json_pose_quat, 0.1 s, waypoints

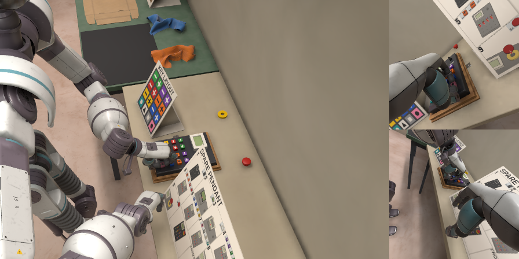R 310 -293 877, 4 5 -100, 58 81 6, 70, tips 21 13 153, 30 103 155, 6 104 155. L 403 -44 826, 18 18 -97, -98 -4 -19, 3, tips 24 -40 133, 27 -73 135, 8 -56 78. Base. Camera 275 -1005 2094, 17 65 -74, 97 -24 1
{"right": {"position": [0.310, -0.293, 0.877], "rotation": [0.010, 0.304, 0.952, 0.030], "gripper": 0.070, "thumb": [0.021, 0.013, 0.153], "index": [0.030, 0.103, 0.155], "middle": [0.006, 0.104, 0.155]}, "left": {"position": [0.403, -0.044, 0.826], "rotation": [0.128, -0.722, 0.680, -0.001], "gripper": 0.003, "thumb": [0.024, -0.040, 0.133], "index": [0.027, -0.073, 0.135], "middle": [0.008, -0.056, 0.078]}, "base": [0.000, 0.000, 0.000]}

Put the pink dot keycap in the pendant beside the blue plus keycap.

{"right": {"position": [0.310, -0.294, 0.877], "rotation": [0.006, 0.304, 0.952, 0.030]}, "left": {"position": [0.403, -0.046, 0.826], "rotation": [0.128, -0.719, 0.683, -0.001], "gripper": 0.000, "thumb": [0.026, -0.051, 0.128], "index": [0.028, -0.064, 0.131]}}
